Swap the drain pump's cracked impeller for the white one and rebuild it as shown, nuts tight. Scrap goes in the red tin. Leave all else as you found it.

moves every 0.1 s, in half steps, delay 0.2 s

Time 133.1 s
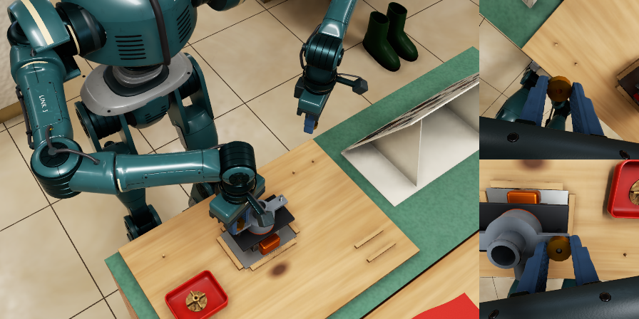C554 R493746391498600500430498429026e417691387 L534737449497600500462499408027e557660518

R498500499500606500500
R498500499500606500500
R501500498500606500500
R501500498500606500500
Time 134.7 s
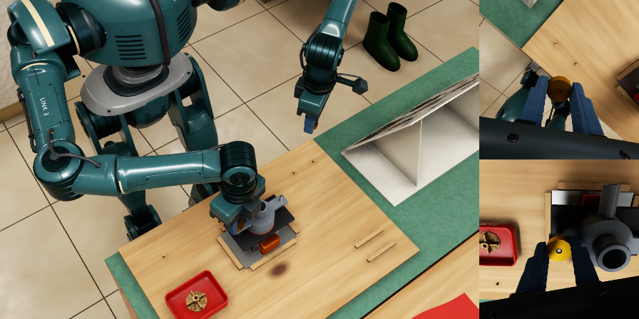C554 R493747390502600500570498571026e418694388 L534737449497600500462499408027e557660518

R501500498500562500500
R500500500500524500500
hold
hold
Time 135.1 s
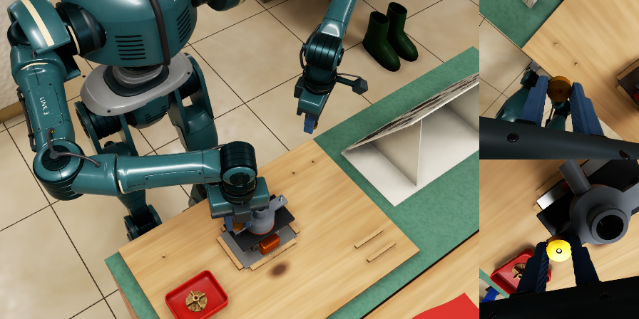C554 R492747390502600499597498523026e418693388 L534737449497600500462499408027e557660518

R501500498500524500500
R501500498500546500500
R500500500500556500500
R500500500500554500500
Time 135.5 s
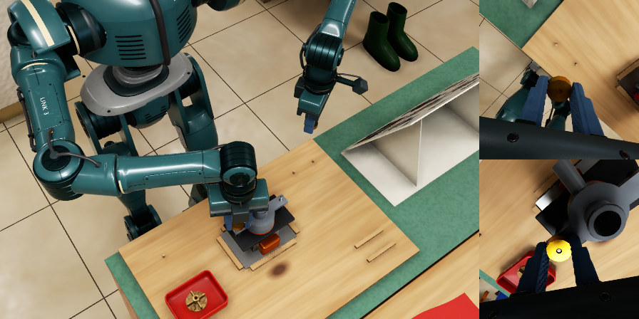C554 R492747390502600499599498511026e418693388 L534737449497600500462499408027e557660518

R500500500500536500500
hold
hold
R501500498500504500518
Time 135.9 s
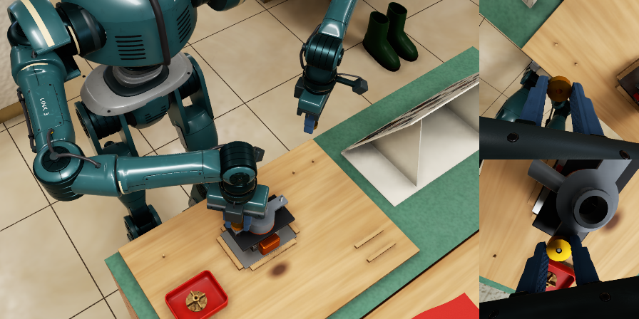C554 R492747390502600499598498482026e418694388 L534737449497600500462499408027e557660518

hold
hold
hold
R499496502
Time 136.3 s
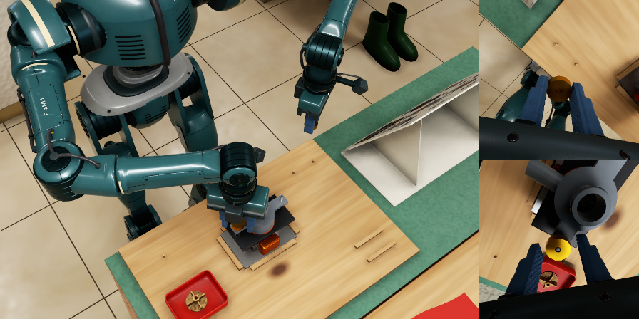C554 R492747390502600499598498481044e418694388 L534737449497600500462499408027e557660518

R500478500
R496458499
R484452503
R466456504 L497498497
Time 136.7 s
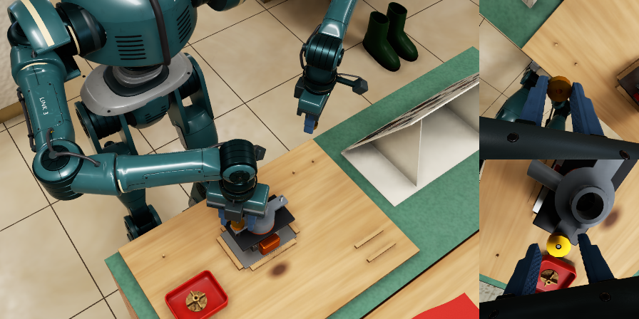C554 R492743390502600499598498480044e418693388 L534737449497600500462499408027e557660518

R438468505 L489496477
R414482506 L480492452
R401494508 L465490429
R399496507 L458492414
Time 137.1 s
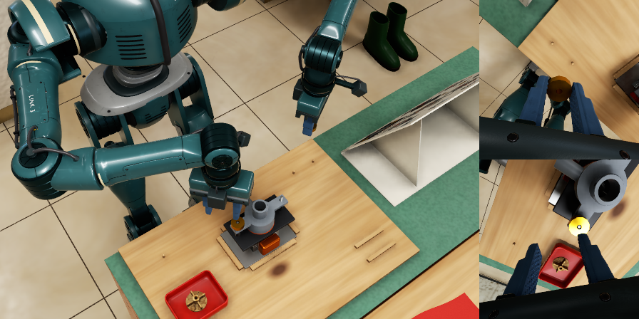C554 R483735391502600498598498480044e411689385 L533737446497600500462499408027e556659516

R402498506 L458492407
R402500504 L458492407
R404500505 L458490405
R411498505 L460492408
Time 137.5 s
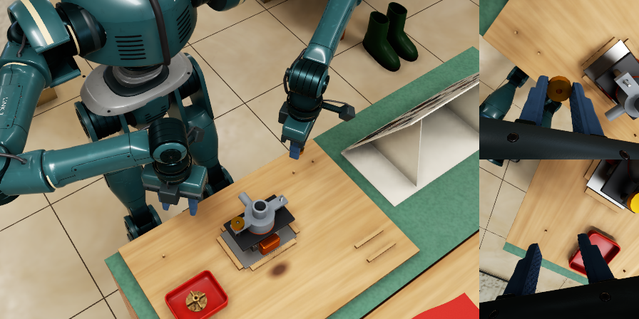C554 R461734392502600498598497480044e390689383 L524735427498600501462500408027e550658497

R430498506 L466496425
R450500507 L474502445e461504449
R476500506 L486508469e475502469
L494512487e490506486
